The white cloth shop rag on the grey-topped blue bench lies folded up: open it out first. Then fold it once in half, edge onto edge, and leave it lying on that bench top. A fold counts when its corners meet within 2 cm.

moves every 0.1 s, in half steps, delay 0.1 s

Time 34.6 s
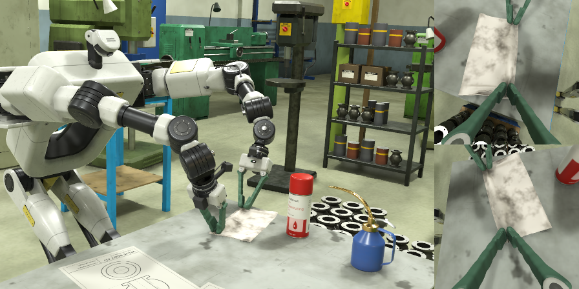C514 R508647591524588540584502446001e418562597 L528647635476586455411499545002e522555738

R505504497 L505506497
hold
hold
hold
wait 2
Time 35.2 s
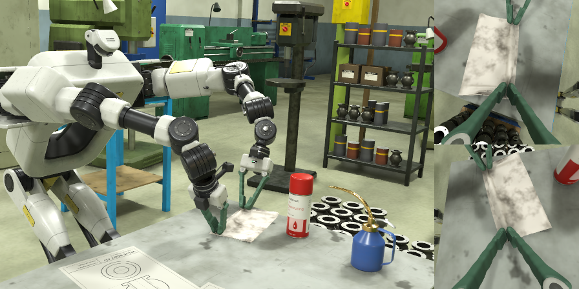C514 R508647590524588540584502446001e419563599 L529647635477586455411499545002e522555737

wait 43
R499480498 L500482496
R496454498497500499500 L499454489502502499500
R490422494 L495424482
R481404495496502500500 L486408480499504498500
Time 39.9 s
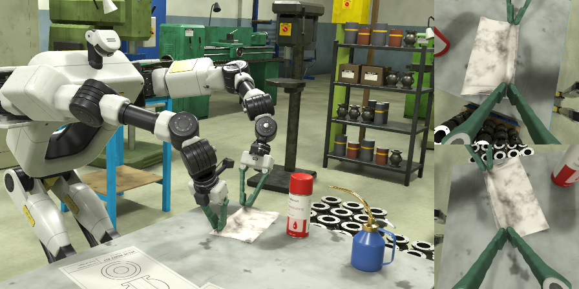C514 R508640590525589539584501446000e417555597 L529640633476587456411499545002e520550736

R467402494495504503500 L472404483499506498500
R453408499495504503500 L462408489500508500500e482440496
R439416502498502504500 L453414494500510500500
R430422505498502504500 L445416497500510500500
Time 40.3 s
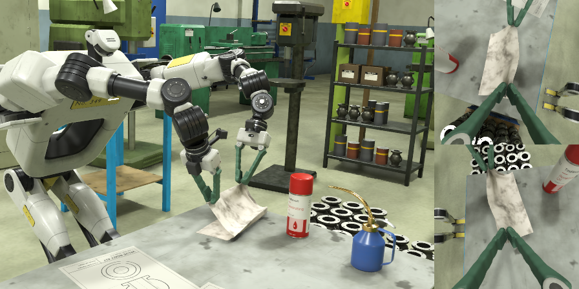C514 R500620589525590535582499443000e405536590 L522620630475587457413500549002e517538736

R428428506496504505500 L441420501500510500500
R429428508496504505500 L437422503501510502500
R425432510498502504500e431454475 L435426502501508502500
R419438511498502505500e429470471 L430430498500508500500
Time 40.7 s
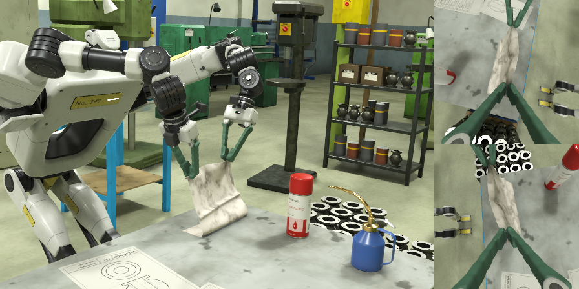C514 R486605590524592531581499441001e392526584 L511604630473587458416500555002e515531738

R415442512498504505500e429470476 L427432500500510500500
R418440514497504506500e431468484 L426434507503510501500
R427432521497502506500e439460498 L437432515501508502500
R439436523498502505500 L454442517500506500500e496490505
